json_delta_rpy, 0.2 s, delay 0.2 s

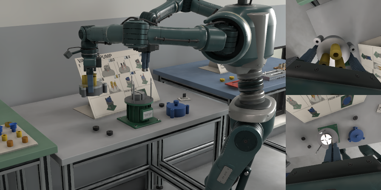R 438 -3 252, 7 -2 -100, -49 -87 -2, 3. L 553 281 222, 0 0 -100, 50 -86 0, 93. Base. Camera -211 1540 655, 37 -87 -31, -92 -39 0

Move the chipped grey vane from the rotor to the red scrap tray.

{"right": {"position": {"x": 14.3, "y": -45.2, "z": 2.3}, "rotation": {"roll": -0.9, "pitch": -2.5, "yaw": 0.5}, "grip": 0.00}, "left": {"grip": 0.75}}
